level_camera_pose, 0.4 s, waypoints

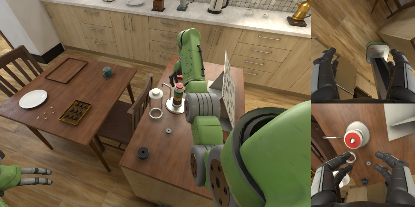R 136 566 597, 0 100 -2, 80 -1 -60, 58, tips 19 -37 147, 18 37 146, -18 37 146, -18 -37 147. L -452 595 116, 0 100 0, 88 0 47, 126, tips 18 74 147, 18 -74 147, -18 -74 147, -18 74 147. Base. Head -28 50. Camera 797, 0 77 64, 100 0 0
R534641399500600498580499440058t500500500i500500500m500500500r500500500 L387649279500600500588500547126t500500500i500500500m500500500r500500500 B500500500 E500500

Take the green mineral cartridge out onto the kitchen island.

R535641412500600500577500437058 B501500500 E501500
